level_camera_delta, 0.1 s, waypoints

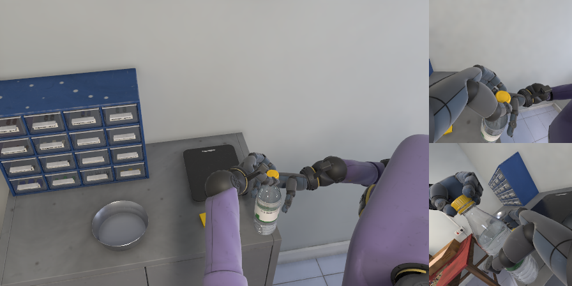R 159 871 725, -55 22 -81, -83 1 56, 74, tips 17 -4 105, 26 85 106, 7 85 106. L 152 774 722, 77 62 16, 22 -2 -98, 22, tips 18 -19 105, 26 -57 106, 7 -57 106. Camera 997, 1 68 73, 100 -2 0

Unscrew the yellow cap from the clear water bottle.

R501500500502500499499t500500500i500500500m500500500 L500499500500499500484t506465485i500524486m500514494
